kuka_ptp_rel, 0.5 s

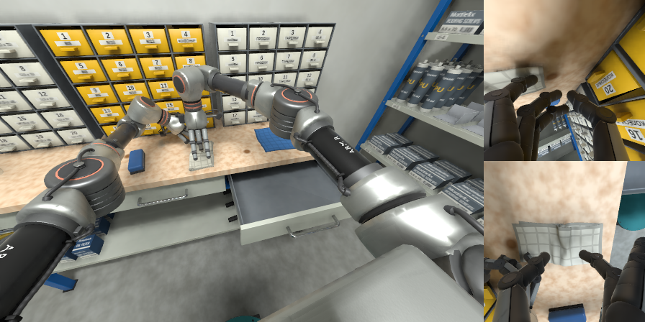R joints 97 7 -92 42 -85 95 41, 690 -59 923, 0 0 -100, -99 11 0, 46, tips 0 -32 145, 23 102 129, 0 31 146, -23 103 129. L joints 85 -7 -99 5 -35 64 -16, 816 -58 910, 24 -71 -66, 91 -6 40, 7, tips 0 13 145, 23 -50 147, 0 -11 147, -23 2 139. Torso joints 566. Base. Camera 128 -29 1304, 70 -26 -66, -35 -94 0

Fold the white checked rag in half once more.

R: PTP_REL {A1 -0.65, A2 4.22, A3 -0.30, A4 5.05, A5 -0.65, A6 -1.24, A7 2.26}
R: GRIP(46.4)
L: PTP_REL {A1 4.83, A2 10.94, A3 3.93, A4 20.60, A5 -8.91, A6 -4.62, A7 10.04}
L: SET_index({index_x 0.0, index_y 1.4, index_z 0.9})
